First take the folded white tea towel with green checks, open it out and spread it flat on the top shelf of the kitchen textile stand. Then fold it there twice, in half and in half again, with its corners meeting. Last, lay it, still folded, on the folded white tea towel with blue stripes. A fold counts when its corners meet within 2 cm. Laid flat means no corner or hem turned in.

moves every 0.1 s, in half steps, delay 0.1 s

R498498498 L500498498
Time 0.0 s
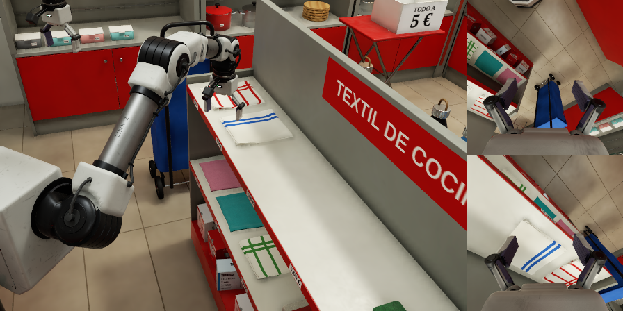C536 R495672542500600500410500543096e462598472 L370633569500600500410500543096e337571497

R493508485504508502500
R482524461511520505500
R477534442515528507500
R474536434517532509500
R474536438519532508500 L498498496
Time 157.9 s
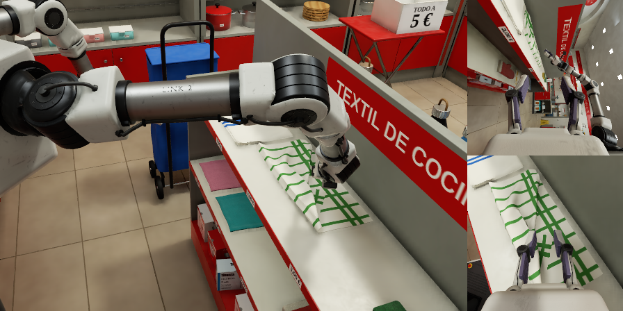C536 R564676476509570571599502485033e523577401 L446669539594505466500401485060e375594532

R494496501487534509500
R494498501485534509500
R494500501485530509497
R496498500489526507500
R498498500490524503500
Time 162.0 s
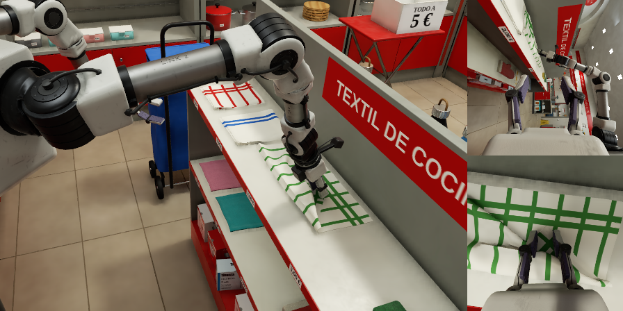C536 R563692479538590521549500413028e517574437 L446669539594505466500401485060e375594532

hold
hold
hold
R496498498500500500490
R496498498500500500490
R496496496500500500497
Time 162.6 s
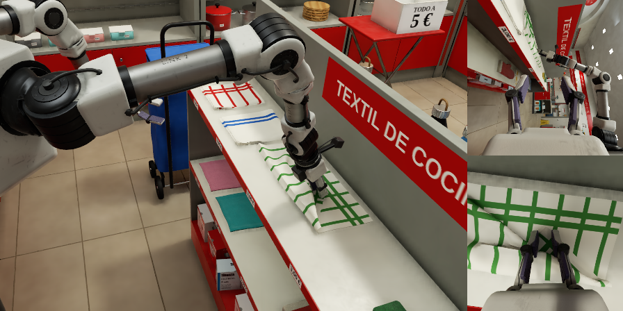C536 R563692479538590521549500413018e517574437 L446669539594505466500401485060e375594532

hold
hold
hold
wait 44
R494498499500500498492
hold
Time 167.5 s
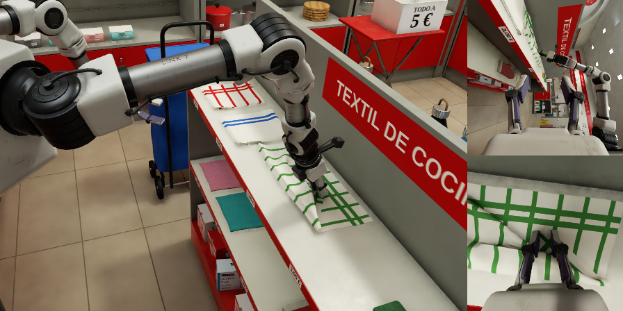C536 R563691479538590521549500413021e517573437 L446669539594505466500401485060e375594532

hold
hold
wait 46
R496498498500500500495
hold
hold
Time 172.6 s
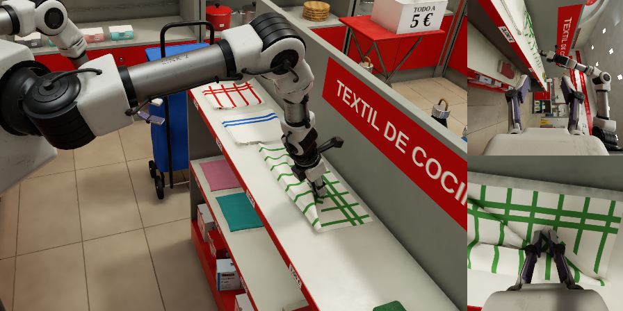C536 R563691479538590521549499413009e517573437 L446669539594505466500401485060e375594532

hold
R496498496502500500494
hold
R496498496500500500500
hold
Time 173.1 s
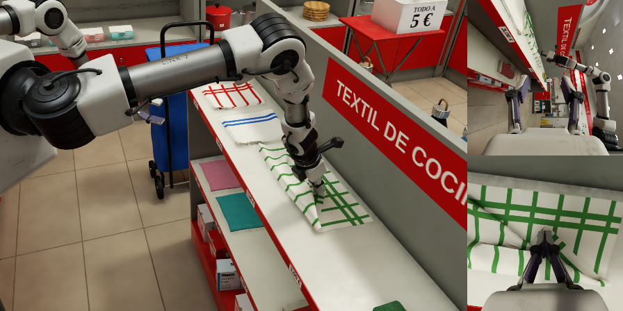C536 R563691479538590521549500413000e517573437 L446669539594505466500401485060e375594532

hold
hold
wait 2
R494500501
R492500501
hold
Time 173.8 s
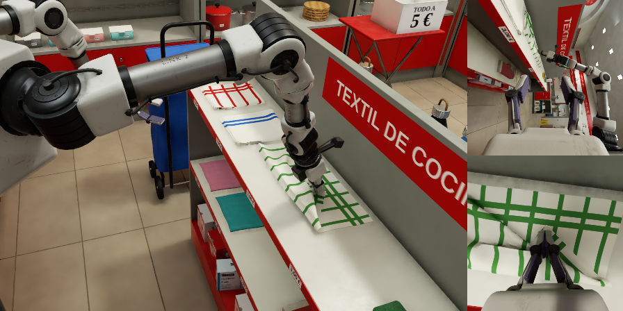C536 R563692479538590521549500413000e517574437 L446669539594505466500401485060e375594532

R494498499
hold
hold
R496498498500500500530
hold
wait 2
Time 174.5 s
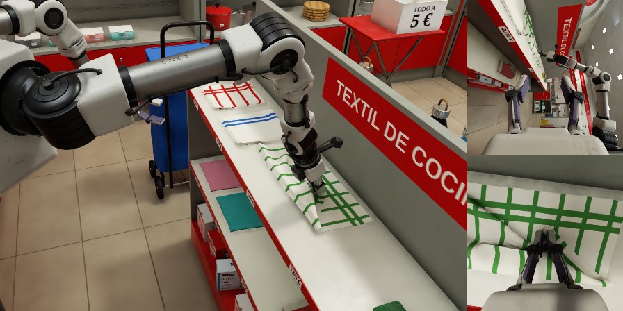C536 R563692479538590521549500413018e517574438 L446669539594505466500401485060e375594532

R496500496
hold
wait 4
R496500498500500500493
hold
hold
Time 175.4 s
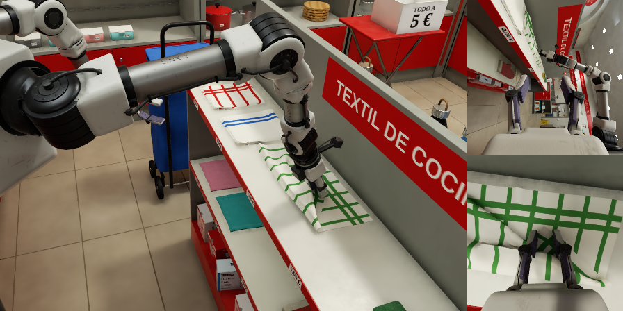C536 R563692479538590521549500413024e517574438 L446669539594505466500401485060e375594532

hold
R496500498500500498494
hold
hold
hold
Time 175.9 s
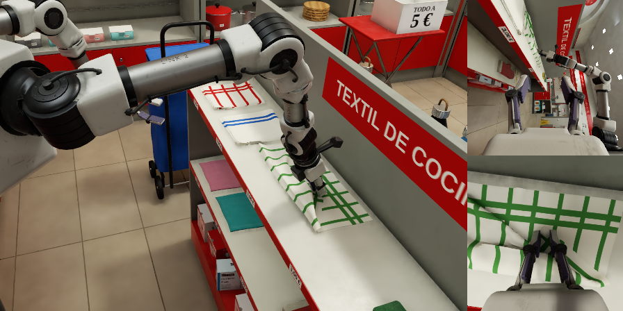C536 R563692479538590521549499413017e517574438 L446669539594505466500401485060e376594532

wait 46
R496500496500500500495
hold
hold
hold
hold
hold
R496498498500500500495
hold
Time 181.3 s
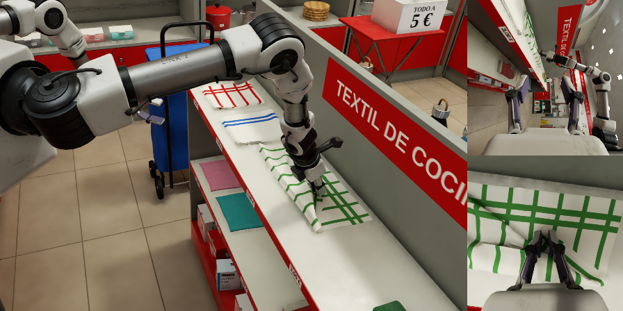C536 R563692479538590521549500413012e517574438 L446669539594505466500401485060e375594532

R496500498
hold
hold
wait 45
R496498498500500500495
hold
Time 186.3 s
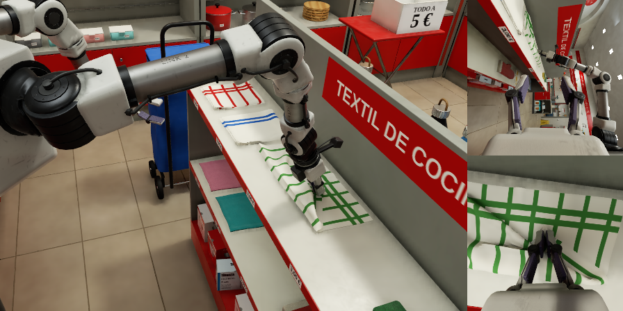C536 R563692479538590521549500413005e517574438 L446669539594505466500401485060e375594532

hold
hold
R496500496
hold
hold
